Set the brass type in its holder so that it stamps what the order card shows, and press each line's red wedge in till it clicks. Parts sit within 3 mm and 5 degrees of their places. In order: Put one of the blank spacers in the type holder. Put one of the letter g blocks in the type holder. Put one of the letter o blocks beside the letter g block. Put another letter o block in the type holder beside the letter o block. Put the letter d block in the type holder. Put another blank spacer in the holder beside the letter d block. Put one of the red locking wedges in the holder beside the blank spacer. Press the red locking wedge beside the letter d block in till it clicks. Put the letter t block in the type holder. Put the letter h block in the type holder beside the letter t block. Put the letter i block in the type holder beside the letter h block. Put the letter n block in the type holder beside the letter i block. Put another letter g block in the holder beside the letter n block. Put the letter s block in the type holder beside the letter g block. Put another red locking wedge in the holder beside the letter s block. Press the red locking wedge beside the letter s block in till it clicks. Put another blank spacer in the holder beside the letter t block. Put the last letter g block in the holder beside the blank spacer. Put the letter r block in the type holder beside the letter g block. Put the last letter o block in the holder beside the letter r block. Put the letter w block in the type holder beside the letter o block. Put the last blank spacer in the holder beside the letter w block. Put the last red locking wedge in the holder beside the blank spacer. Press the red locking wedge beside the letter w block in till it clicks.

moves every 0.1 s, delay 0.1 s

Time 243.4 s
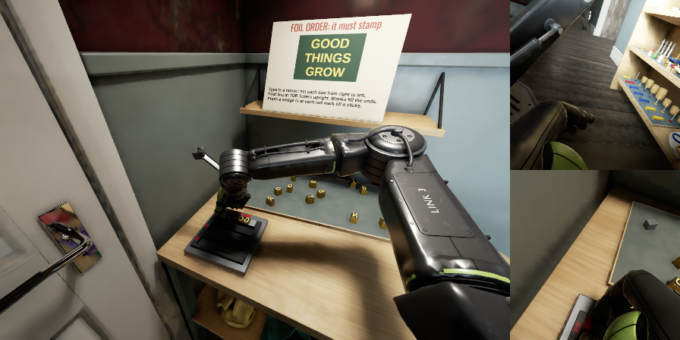C531 R472601361457590492535524591008t516532623i515565624m507544572r491540564l479539558e559541333 L420725169481557420404506527096t515512623i521394624m504394625r487393622l472396602e432635230 E474531

R498501497
hold
hold
R500489499e501492498
R500479499500498500500i500501501
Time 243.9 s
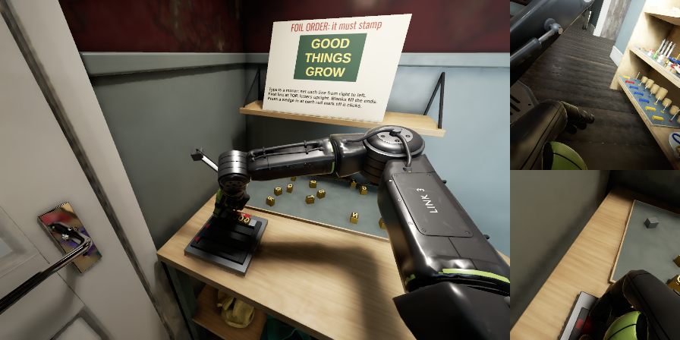C531 R471600360458590492535525590010t516530623i515566624m507544572r491540564l479539558e559540332 L421725169481557420404507527096t515512623i521394624m504394625r487393622l472396602e432635229 E474531

R500478500502487499500t500498501
R500484501503476498500t500496501i500501501m500500501r500500501l500500501
R499489502505467498500t500496501i500501500m500500502
R499493502506463498500t500497500i500501500l500500501e517505497
R499497501506461499500t500498500i500501500e516507497
